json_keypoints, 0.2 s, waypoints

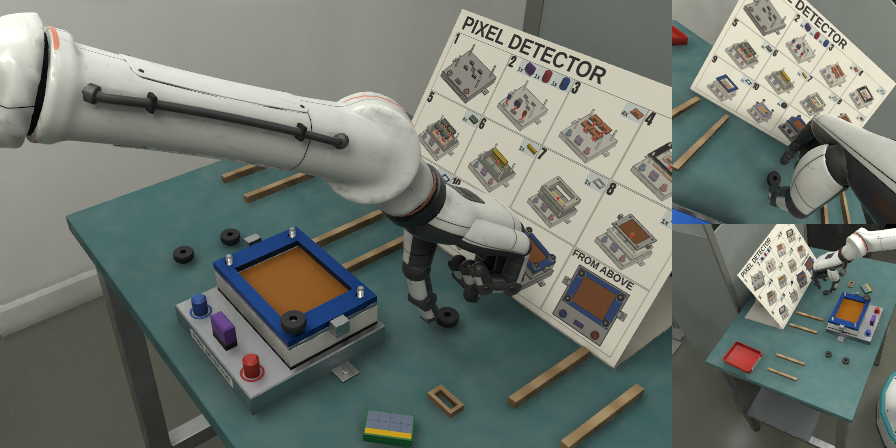R 634 -211 41, 0 0 -100, 94 -34 0, 23, tips 21 36 177, 21 98 178, 9 61 105, -14 57 94, -30 55 84. Base. Camera 68 -517 611, 61 52 -59, 64 -77 -2
{"arm": {"points": [633.4, -211.5, 160.6, 613.8, -204.2, 40.5, 653.9, -218.7, 40.7], "thumb": [21.1, 35.5, 176.7], "index": [21.3, 97.7, 178.2], "middle": [9.1, 61.3, 105.1], "ring": [-13.9, 57.1, 93.9], "little": [-30.2, 55.4, 84.5]}, "base": [0.0, 0.0, 0.000]}

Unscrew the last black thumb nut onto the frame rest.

{"arm": {"points": [633.1, -211.8, 171.7, 613.4, -204.8, 51.6, 653.9, -219.0, 51.8], "thumb": [21.1, 35.4, 176.7], "index": [20.9, 97.7, 178.4], "middle": [9.2, 61.8, 104.6], "ring": [-14.0, 57.1, 94.0], "little": [-30.0, 55.5, 84.5]}, "base": [0.1, -0.1, 0.000]}
